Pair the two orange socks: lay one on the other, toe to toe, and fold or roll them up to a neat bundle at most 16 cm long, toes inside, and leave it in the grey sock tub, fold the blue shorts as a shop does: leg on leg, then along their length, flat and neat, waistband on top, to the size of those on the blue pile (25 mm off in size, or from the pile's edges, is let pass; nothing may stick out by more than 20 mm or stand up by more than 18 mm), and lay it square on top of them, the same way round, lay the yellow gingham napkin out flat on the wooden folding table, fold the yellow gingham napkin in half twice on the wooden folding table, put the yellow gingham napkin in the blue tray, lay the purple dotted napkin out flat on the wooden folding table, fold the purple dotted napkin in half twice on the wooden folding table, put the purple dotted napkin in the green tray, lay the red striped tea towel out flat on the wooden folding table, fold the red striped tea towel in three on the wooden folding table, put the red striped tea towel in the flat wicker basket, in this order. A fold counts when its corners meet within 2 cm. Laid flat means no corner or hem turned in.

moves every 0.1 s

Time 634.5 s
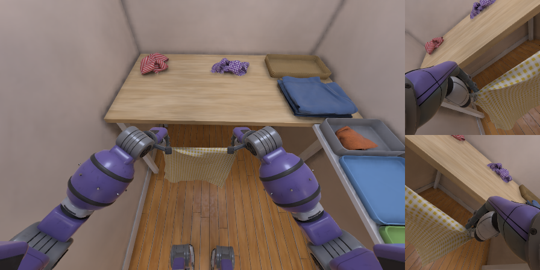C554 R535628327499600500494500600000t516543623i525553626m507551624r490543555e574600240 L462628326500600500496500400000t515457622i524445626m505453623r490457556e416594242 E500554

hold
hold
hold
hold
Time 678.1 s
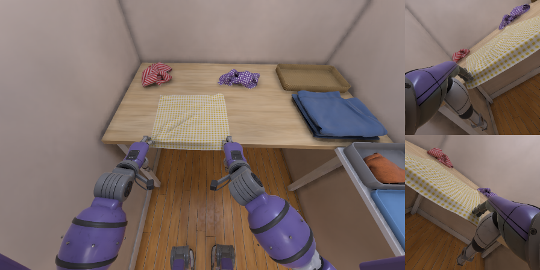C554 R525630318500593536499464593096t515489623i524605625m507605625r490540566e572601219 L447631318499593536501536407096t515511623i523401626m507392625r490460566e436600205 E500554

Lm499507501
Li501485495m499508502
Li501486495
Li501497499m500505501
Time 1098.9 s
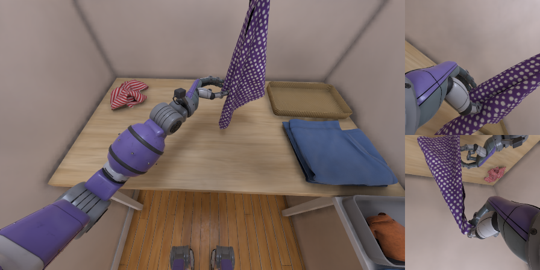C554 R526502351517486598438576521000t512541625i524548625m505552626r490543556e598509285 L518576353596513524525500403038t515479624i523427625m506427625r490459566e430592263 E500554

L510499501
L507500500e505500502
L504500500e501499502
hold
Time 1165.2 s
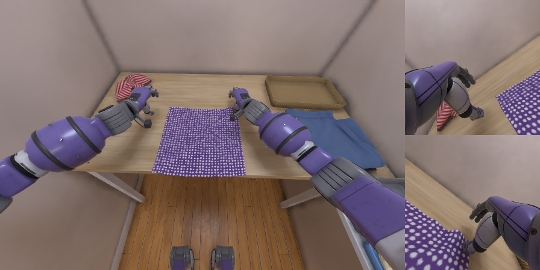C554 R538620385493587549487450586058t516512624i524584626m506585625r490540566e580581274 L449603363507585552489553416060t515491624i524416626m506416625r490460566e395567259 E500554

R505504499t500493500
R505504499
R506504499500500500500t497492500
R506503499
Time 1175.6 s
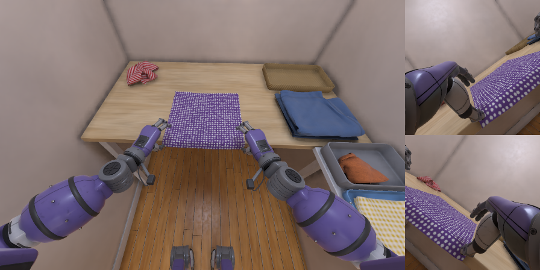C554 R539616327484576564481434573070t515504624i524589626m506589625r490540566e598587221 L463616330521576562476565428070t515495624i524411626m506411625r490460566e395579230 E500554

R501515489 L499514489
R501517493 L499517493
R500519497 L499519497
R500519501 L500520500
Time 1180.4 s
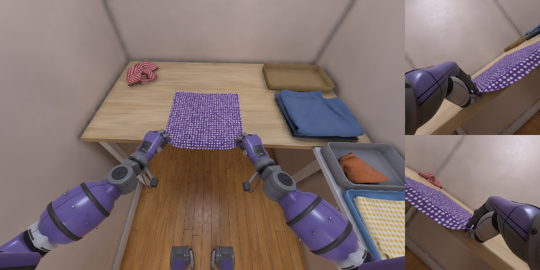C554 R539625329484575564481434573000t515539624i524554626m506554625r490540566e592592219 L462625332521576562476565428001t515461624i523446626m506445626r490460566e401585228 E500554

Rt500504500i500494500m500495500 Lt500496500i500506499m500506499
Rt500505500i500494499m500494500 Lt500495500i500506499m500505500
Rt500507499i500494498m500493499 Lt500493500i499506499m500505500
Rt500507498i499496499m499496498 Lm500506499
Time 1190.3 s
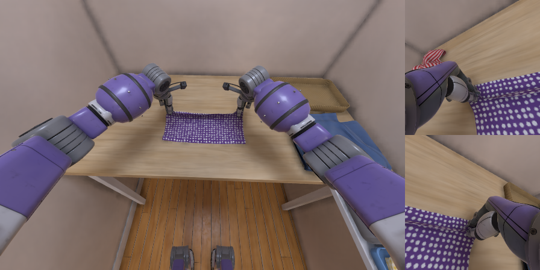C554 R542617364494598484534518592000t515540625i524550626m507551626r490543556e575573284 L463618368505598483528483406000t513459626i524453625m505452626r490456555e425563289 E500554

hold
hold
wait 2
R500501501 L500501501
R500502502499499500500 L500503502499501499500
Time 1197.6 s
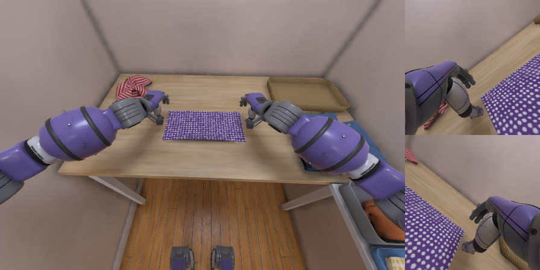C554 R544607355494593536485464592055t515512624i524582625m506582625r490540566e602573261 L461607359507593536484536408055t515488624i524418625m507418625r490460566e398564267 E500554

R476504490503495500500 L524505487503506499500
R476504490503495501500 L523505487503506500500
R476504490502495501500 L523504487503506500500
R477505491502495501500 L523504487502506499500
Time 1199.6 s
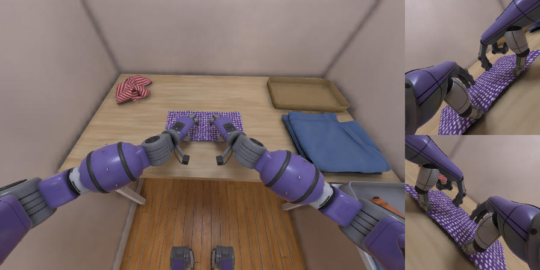C554 R514619340484588544469453583055t515512624i524582625m506582625r490540566e590588253 L490620340518588543465547419055t515488624i524418625m507418625r490460566e407580262 E500554

R500504497 L500504497
R500503498 L500502498
hold
L500501500
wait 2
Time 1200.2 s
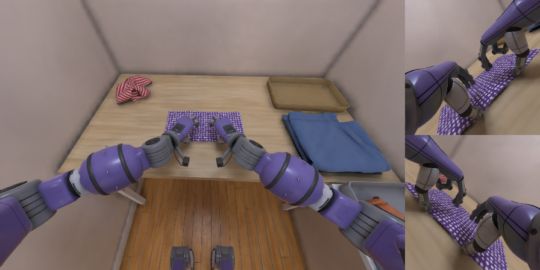C554 R514620339484588544469453583055t515512624i524582625m506582625r490540566e590588252 L490621340518588543465547419055t515488624i524418625m507418625r490460566e407580261 E500554

R505499501 L495500501
R510498502 L491499502
R511498502 L489499502500499500500
R511499502500502500500 L489499502500498500500
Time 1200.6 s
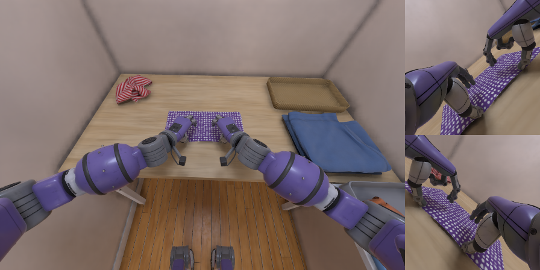C554 R517620340484588544469453583055t515512624i524582625m506582625r490540566e593587252 L487621340518589543465547419055t515488624i524418625m507418625r490460566e405579260 E500554

R511500501 L489499502500498500500
R511500501500502500500 L489499503500498500500
R510500502500503500500 L490500502500497500500
R510500502500503500500 L490500502
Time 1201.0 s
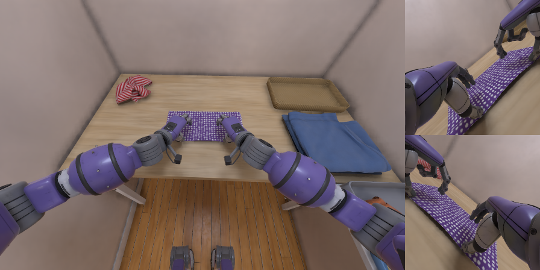C554 R522620340485588544472453584055t515512624i524582625m506582625r490540566e594586250 L482620341517589543468546417055t515488624i524418625m507418625r490460566e404578258 E500554

R511500501500502500500 L489500502501498500500
R512500501500502500500 L488499503501497500500
R511500502500503500500e506496499 L489500503500497500500e495495499
R511499502 L489500503
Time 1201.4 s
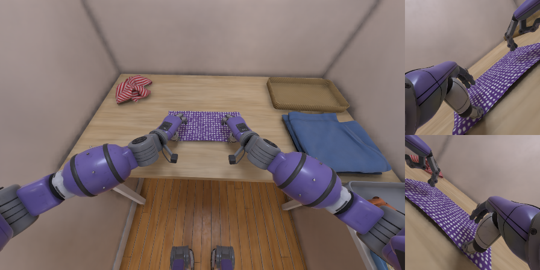C554 R527620341487588545475453585055t515512624i524582625m506582625r490540566e597585249 L477620342515588545471547417055t515488624i524418625m507418625r490460566e402577257 E500554

R511499502500502500500 L489500503500498500500
R511500502500502500500 L489500502500497500500
R511500503 L491500502
R511500504500501500500 L492500504
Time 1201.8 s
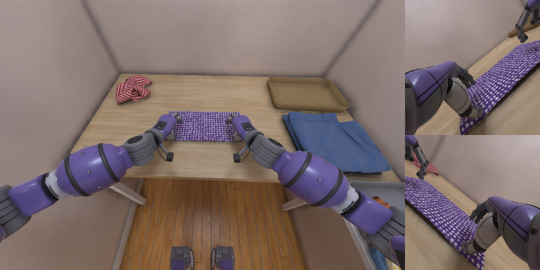C554 R532619342488588545477453585055t515512624i524582625m506582625r490540566e599583248 L472620343514588545474547416055t515488624i524418625m507418625r490460566e400576256 E500554

R510500505 L492500504
R509500504 L492499504
R507501502 L494500502
R505502500 L497502500
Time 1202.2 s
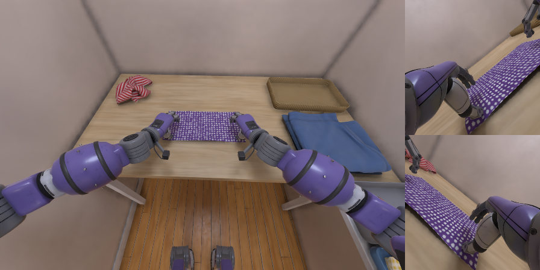C554 R536620343488588545478453586055t515512624i524582625m506582625r490540566e601582248 L469620345514588545474547416055t515488624i524418625m507418625r490460566e398574256 E500554

R502502498 L499503498
R501502497 L500502498
R500501496 L500501498
R500501496 L500501498
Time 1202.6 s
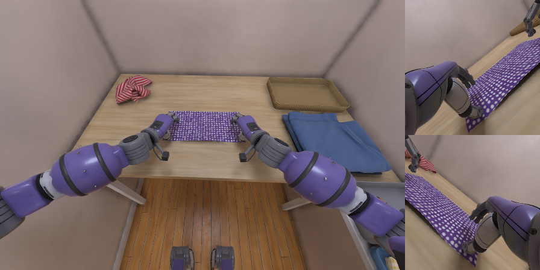C554 R536620342488588545478453586055t515512624i524582625m506582625r490540566e601582247 L469621344514588545474547416055t515487624i524418625m507418625r490460566e398575255 E500554

R500500496 L500501498
R500500496 L500501498
R500500497 Lt500502500
hold
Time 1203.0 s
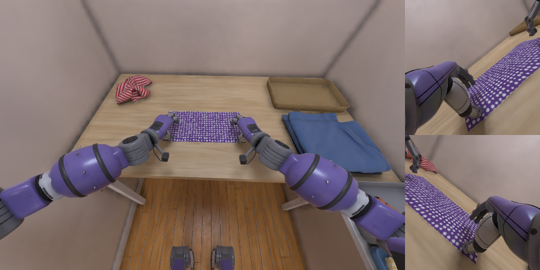C554 R536620341488588545478453586055t515512624i524582625m506582625r490540566e601582246 L469621343514588545474547416054t515486624i524418625m507418625r490460566e398575255 E500554

Lt500503500
hold
L500500500t500504501
R500497500 L500497500
R500493500 L500494500
R500491500 L500492500
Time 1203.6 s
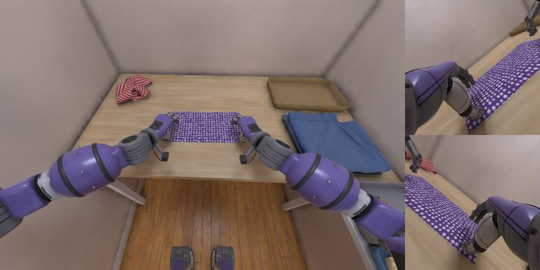C554 R536619341488588545478453586055t515512624i524582625m506582625r490540566e602581246 L469620343514588545473547416057t515490625i524418625m507418625r490460566e398574255 E500554

R500491500 L500491500t500499499
hold
hold
Lt500499500
hold
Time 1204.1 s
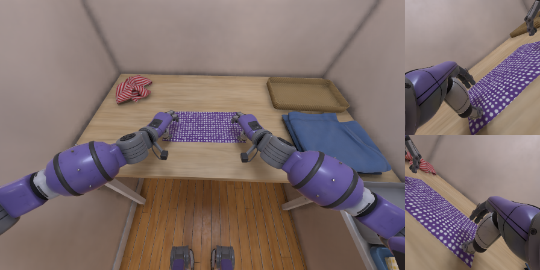C554 R536617341488588545478453586055t515512624i524582625m506582625r490540566e603580246 L469617343514588545474547416056t515488624i524418625m507418625r490460566e397573255 E500554

R499500500t500503500i500497500m500497500 L500500501t500497500i500503500m500503500
R498500504499502500500t500509500i500492500m500491500 L500500505499502500500t500492500i500508500m500508500
R496501510498505500500t500512500i500488500m500488500 L500500509497504501500t500488500i500512500m500512500
R493502517496508499500t500508499i500496500m500497499 L500501514496507502500t500492500i500503500m500503500
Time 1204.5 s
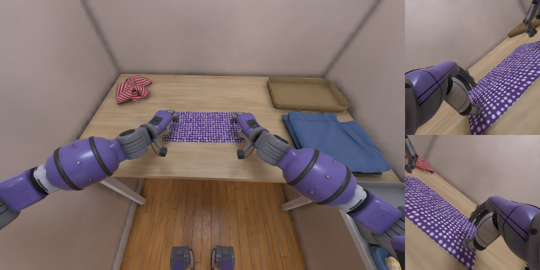C554 R535617344490589544482455588035t515521624i524572625m506572625r490540566e600582248 L469618346514590542470544416037t515479624i524428625m507428625r490460566e397572257 E500554

R491502521494510499500t500499500m500499500 L500502518495509503500t500501500i500501500m500501500
R490501523493511499500t500502500i500497500m500498500e475508527 L500501520494510503500t500498500i500503500m500503500
R490501523494511499500t501509499i499493499m500494499r500500499e474506527 L500501519494510502500t501491498i500506499m500506498r500500499
R490501522494510499500t500501500i500499500m500498500r500500501 L500501519494509502500t502477494i499511497m499511496r500500497
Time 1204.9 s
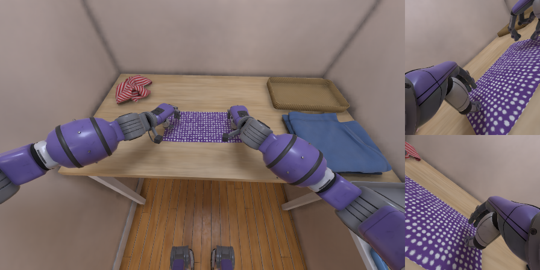C554 R531618353498593536496464593027t516527624i523569625m506569625r490540565e590585259 L469619353516593532456536418026t516473623i524432625m507432624r490460565e398564267 E500554

R490501521494510500500t500503500i500499500m500498500r500500501 L500501519494509503500t500501500i500499500m500500501r500500501
R492503518495509500500t501512497i500494499m500493498r500501498 L501503516495508502500t500496500i500503500m500502501r500499500
R494505514496507499500t500501500i500499500m500499500r500500499 L500503513497506501500t499511503i501496502m500496502r500500502
R496506508t499495501m500503501r500500501 L499505507498503501500
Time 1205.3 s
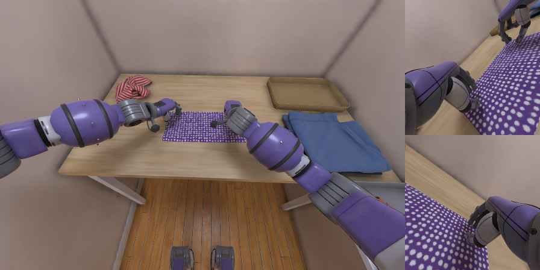C554 R528620360502596529507471595021t516531623i523567625m506566624r490540565e579587267 L469620360517595525447530421024t515471624i524432625m506433625r490460566e401554277 E500554

R498506502500501500500 L500506502
R500507500r500500501 L500508500i500499500
R500507500 L500507500
R500506500 L500506500
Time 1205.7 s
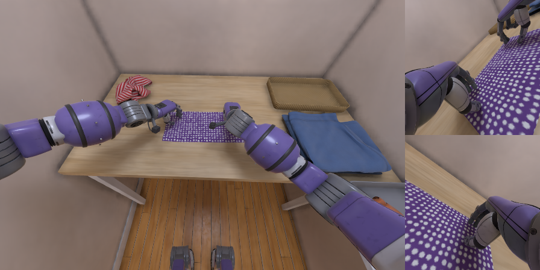C554 R528623360502596529507471595029t515525624i523569625m506569625r490540566e577587267 L469623360516596524446529421030t515476624i524431625m506431625r490460566e402555278 E500554

R500505500 L500505500
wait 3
Rt501498501
Lt500502501
R500503502500499500500 L500504496
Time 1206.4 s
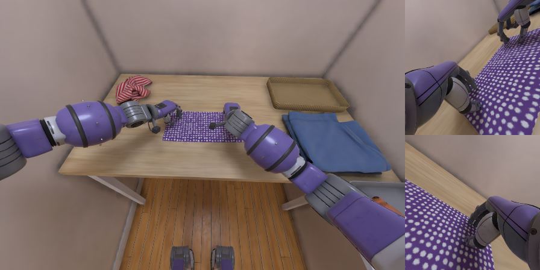C554 R528623360502596529507470595028t515525624i523569625m506569625r490540566e577588267 L469623360516596524446529421029t515474624i524431625m506431625r490460566e402555279 E500554

R499503504500498500500 L500504491500499500500t500503501
R499503505500496500500t501497500 L500504485500497500500
R498503506500495500500 L500503481500496500500e491511484
R498503507500494500500 L501503479500496500500t501506501
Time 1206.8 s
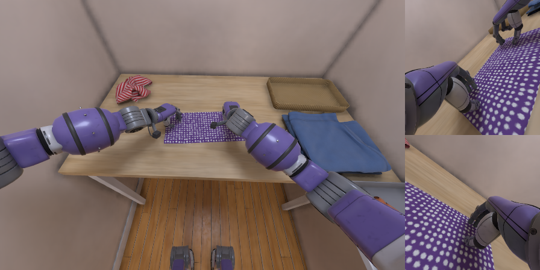C554 R527623362500596529502471596029t515524624i523569625m506569625r490540566e578587268 L469623355515596525449529419027t514472624i524431625m506431625r490460566e400558274 E500554

R497503507500494500500 L501503479500496500500t502507501
R497503507500494500500 L502503479500496500500t502508501
R496503507500494500500 L502503479499496500500t502508501
R496503506500494500500 L504503479499496500500t502508501
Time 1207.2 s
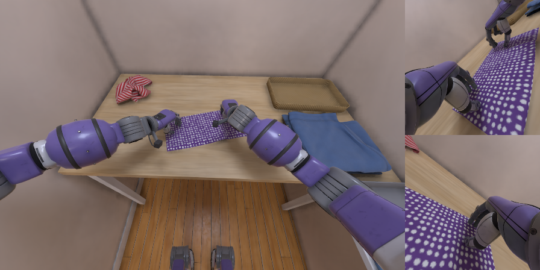C554 R525623365498596529494471595030t515524624i523569625m506569625r490540566e578585271 L470623346514596526453529417028t515474624i524431625m506431625r490460566e397562268 E500554

R495503506500494500500 L505504479500496500500
R494503505501494500500t502499501 L505504479500496500500t502507501
R494503505501494500500 L505504479500495500500
R494503505500494500500 L507503480500495500500t502508501
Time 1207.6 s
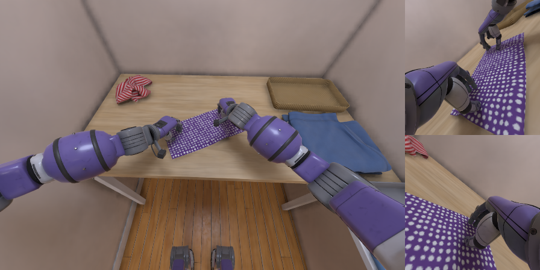C554 R523623367495596529485470594029t515524624i523569625m506569625r490540566e578583273 L472623338512596527459530414029t515475624i524431625m506431625r490460566e396566262 E500554

R493503505500494500500 L508504480499496500500
R492503505500494500500 L509504480499496500500
R492503504500494500500 L509503481500496500500
R493503503500495500500 L508503484500497499500t502508502
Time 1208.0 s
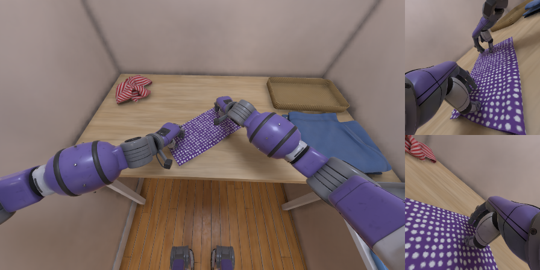C554 R520623369493596528477471593029t515525625i523569625m506569625r490540566e578581275 L476623330511596527464529412030t515475624i524431625m506431625r490460566e397570259 E500554

R494503502500497500500 L506503488500497499500
R497503501500498500500 L503503493e501502499
hold
hold
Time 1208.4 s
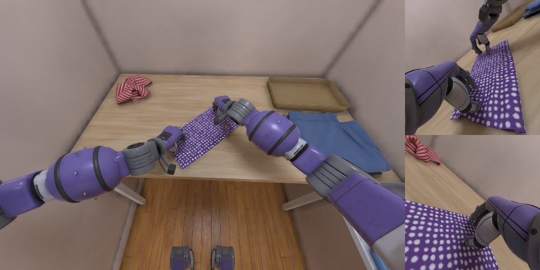C554 R518623369492596528474471592029t515525625i523569625m506569625r490540566e577580276 L477623327511595528466530411031t515476625i524431625m506431625r490460566e397571258 E500554

hold
hold
R498503501500499500500 L502504495499499500500t502507500
R495503502500498500500t501497500 L505504492499498500500
R492503503500497500500e498496505 L509504488500497500500
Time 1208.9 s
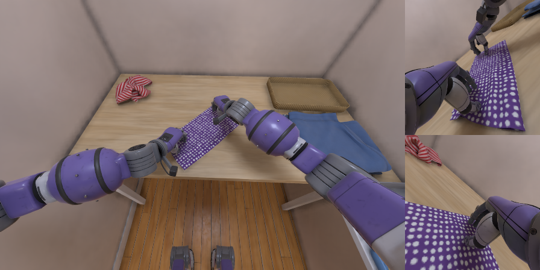C554 R517623370492596528472471591030t515524624i523569625m506569625r490540566e577580277 L479623325510596528467529410031t515477624i524431625m506431625r490460566e398572258 E500554

R490503503500495500500 L512504485500497500500
R489503503500494500500 L513504485500496500500t502506501
R488503502500494500500 L514504485499496500500
R488503502500494501500 L514504486499495500500
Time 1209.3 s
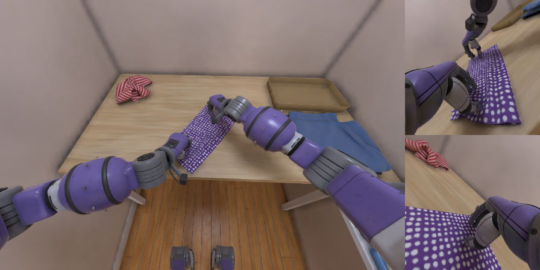C554 R512623371489596527465471589030t515524624i523569625m506569625r490540566e576578280 L484623319508596528472529408031t515476624i524431625m506431625r490460566e401577257 E500554

R487503501500494500500t501499501 L515504486500495500500t502506501
R487503501500493500500 L516504487500495500500
R487503500500493500500 L517504487500495500500
R487503499500494500500t502498500 L517504488500495500500t503506502
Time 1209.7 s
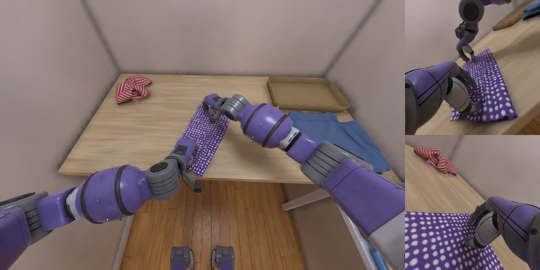C554 R506623371487596526456471585029t515525625i523569625m506569625r490540566e574576282 L491623314506596529479530407030t514476624i524431625m506431625r490460566e408584256 E500554

R486503499500494500500 L517504489500496500500e519513500
R485503498500494501500 L519504490500496500500e520512501
R486502497500494501500 L518504491500496499500
R489503494500495500500 L516504489499497500500t504507501
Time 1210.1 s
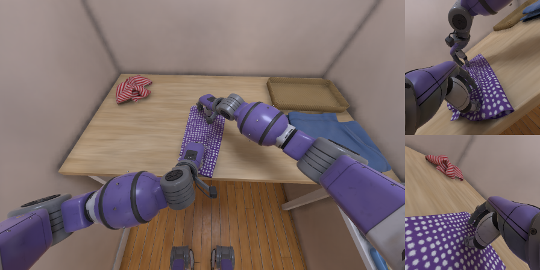C554 R501623370484596525449471581030t515524624i523569625m506569625r490540566e572575284 L498623310505595529484530406029t514475625i524431625m506431625r490460566e417589256 E500554

R491503491500496500500 L512504486499497500500
R494502486500496500500 L507504484t504508501
R497502483500497500500 L503504483
R499502485500498500500t501498501 L501504484
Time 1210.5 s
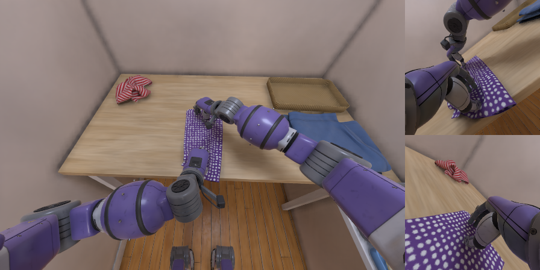C554 R498623364483596524445470578029t516525624i523569625m506569625r490540566e573576283 L501623304504596529486529405028t517474625i524431625m506431625r490460566e421592254 E500554

R500502488500498500500 L501504487t501509501
L500504493t501510501
Lt500510501
R501503499t500497501 Lt500511501
Lt499511501
R501502499 L499503498
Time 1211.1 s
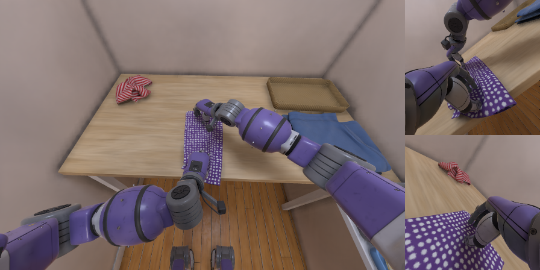C554 R498623362483595524444470577028t516526625i523569625m506569625r490540566e575576281 L501623302504596529486529405029t517474624i524431625m506431625r490460566e421593252 E500554

R501498500t499496500 L499499498
R501493500 L499495499t499511500
R500489501t499497500 L500491500t499508500e500498505
R500489500t500501500 L500489500t499499500e500498506
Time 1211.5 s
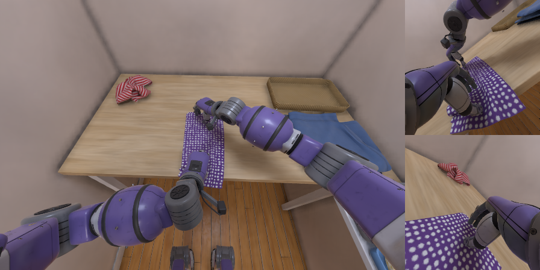C554 R498620362483596524444470578032t515522625i523569625m506569625r490540566e576575282 L501621301504596529486529405039t516485625i524431625m506431625r490460566e421593253 E500554

R500494500t500502500 L500493500t499493500
Lt500492500
hold
L500500500
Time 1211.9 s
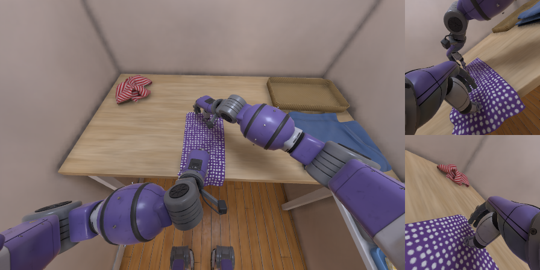C554 R498618362483596524444471578030t515524625i523569625m506569625r490540566e576575282 L501619301504596529486529405032t515477625i524431625m506431625r490460566e421593254 E500554

hold
hold
R505499497500501501500 L495499502501501500500
R511497493501503501500 L490497505502502500500
R518496488503505501500 L485495508503503499500
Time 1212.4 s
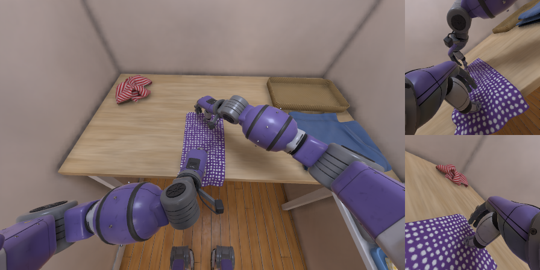C554 R501618360483595525446470578030t515524625i523569625m506569625r490540566e578576280 L499618302505595530485530406031t515476625i524431625m506431625r490460566e418591253 E500554

R523495485504506502500 L481495510504503499500
R525495483504507502500e524506477 L478495511504504499500
R525494484504507502500e522504477 L479495511504504499500
R525494484504506502500e520505476 L478495512504504499500
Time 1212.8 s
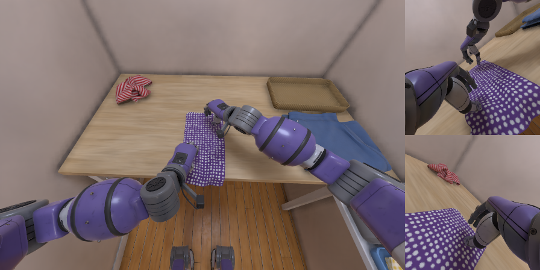C554 R511615354483593533455463581030t515524625i523569625m506569625r490540566e588579270 L490616307508593535480536409031t515476625i524431625m506431625r490460566e407584252 E500554

R524494484503506502500 L479495511504504499500
R525495484503507501500 L478495511504504499500
R524494485504507501500 L479494511505504499500
R524495484504506502500 L478494511505503499500e478476494
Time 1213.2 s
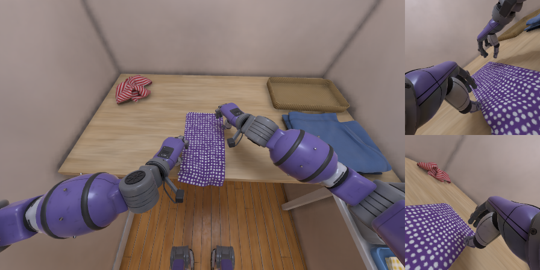C554 R521612348484591539464458583030t515524625i523569625m506569625r490540566e595581259 L481613312511591540475542413031t515476625i524431625m506431625r490460566e397576250 E500554

R524495485504506502500 L479495511504503499500e480477495
R520496488503505501500 L483497509503503499500
R513498491502504501500 L487499506502502499500
R507498495 L493498504
